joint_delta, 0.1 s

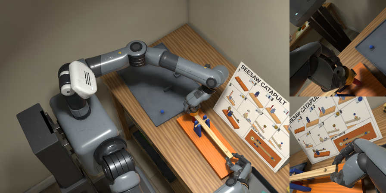R joints -10 52 10 103 107 -56 25, 509 -336 113, 1 93 -37, 97 -11 -23, 7, tips 17 29 123, 24 58 125, 6 45 63, -14 43 56. L joints 90 13 -75 59 122 -108 -121, 506 -64 167, -1 -1 -100, 99 -13 -1, 23, tips 18 -26 123, 25 -66 124, 6 -65 124, -14 -42 56. Torso joints 634. Camera -1 -751 1562, 21 52 -83, 85 -52 -11

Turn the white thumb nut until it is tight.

R500499499500499501500493t503516495i499485494m500500500r500500500 L519484472489502487447485t499490498i500505499m500503499r500500500 T501
